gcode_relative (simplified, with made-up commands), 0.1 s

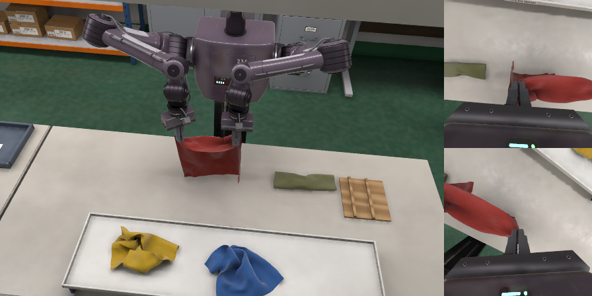R 339 -169 1055, 5 3 -100, 58 -81 0, 3. L 335 35 1054, 6 0 -100, 1 -100 0, 3. Base. Camera 1406 46 2130, -69 -4 -72, -9 100 3

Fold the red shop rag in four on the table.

T1 G91 G1 X6.8 Y-2.3 Z-5.2 A0.7 B-1.0 C0.0 S5.0
T2 G91 G1 X6.8 Y-2.0 Z-4.6 A0.0 B-1.0 C0.0 S4.4
